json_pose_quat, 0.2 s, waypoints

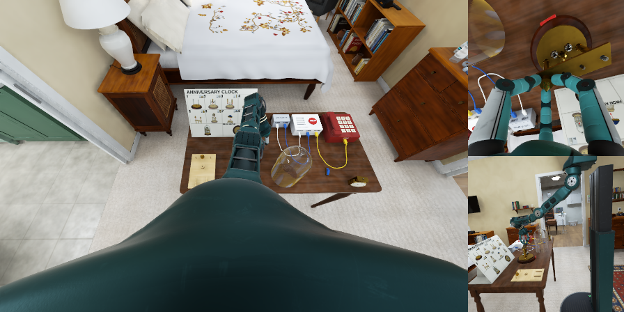R 555 -160 156, 0 0 -100, 76 65 0, 20, tips 0 -18 152, 17 10 152, -15 9 152. Base. Head -3 62. Camera 94 -4 877, 46 -2 -89, -5 -100 0
{"arm": {"position": [0.555, -0.160, 0.156], "rotation": [0.001, -0.416, -0.910, 0.000], "gripper": 0.020, "thumb": [0.000, -0.018, 0.152], "index": [0.017, 0.010, 0.152], "middle": [-0.015, 0.009, 0.152]}, "base": [0.000, 0.000, 0.000], "head": [-0.052, 1.089]}

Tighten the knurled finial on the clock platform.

{"arm": {"position": [0.556, -0.159, 0.156], "rotation": [0.001, -0.363, -0.932, 0.000], "gripper": 0.022, "thumb": [0.000, -0.019, 0.152], "index": [0.018, 0.011, 0.152], "middle": [-0.016, 0.010, 0.152]}}
